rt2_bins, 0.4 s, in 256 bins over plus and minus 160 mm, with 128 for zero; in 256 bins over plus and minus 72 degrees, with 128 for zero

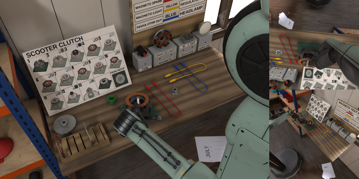R 536 -127 90, 69 -69 -21, -4 25 -97, 0, tips 19 47 148, 22 64 150, 8 54 76, -13 52 67. Camera 29 248 856, 56 -41 -72, -64 -76 -6

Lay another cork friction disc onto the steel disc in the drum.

0 128 127 126 129 128 128 255 129 128 127 128 128 128 128 128 128 128 128 128
